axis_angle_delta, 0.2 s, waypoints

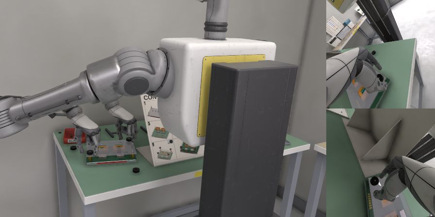R 508 77 64, 0 0 -100, -80 -61 0, 25, tips 14 22 134, 16 80 136, 7 47 80, -11 44 72. L 442 268 63, 0 -1 -100, 74 67 -1, 26, tips 14 -22 134, 16 -80 135, 7 -47 80, -11 -43 71. Base. Camera -638 564 589, 83 -48 -30, -49 -87 4

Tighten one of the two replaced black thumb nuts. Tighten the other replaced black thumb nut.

right position: 0.2 -0.4 -0.1; rotation: 0.00 0.00 1.00 18.9; gripper: 2.5; thumb: 0.0 0.0 0.0; index: 0.0 0.0 0.0; middle: 0.0 0.0 -0.1; ring: 0.0 0.0 0.0
left position: 0.3 -0.3 -0.1; rotation: 0.00 0.01 1.00 16.6; thumb: 0.0 0.1 0.0; index: 0.0 0.1 0.0; middle: 0.0 0.0 -0.1; ring: 0.0 0.0 0.0
base: 0.0 0.0 0.0
